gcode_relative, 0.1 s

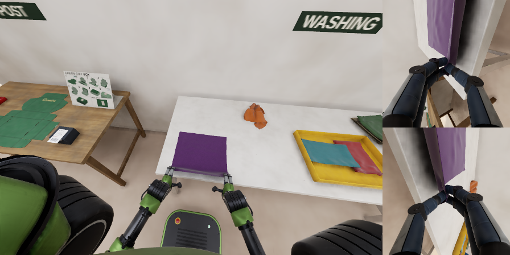R 381 -160 64, 86 -2 -51, 51 -2 86, 0, tips 0 -5 146, 12 4 147, -12 2 147. L 378 167 64, 87 -2 -50, -50 1 -87, 0, tips 0 5 147, 12 -5 147, -12 -5 148. Base. Head 8 52. Camera 104 10 861, 61 9 -79, 14 -99 0

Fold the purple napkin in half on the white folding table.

T1 G91 G1 X5.5 Y0.1 Z4.7
T2 G91 G1 X4.6 Y0.4 Z4.7 A0.0 B0.0 C0.0 S0.1
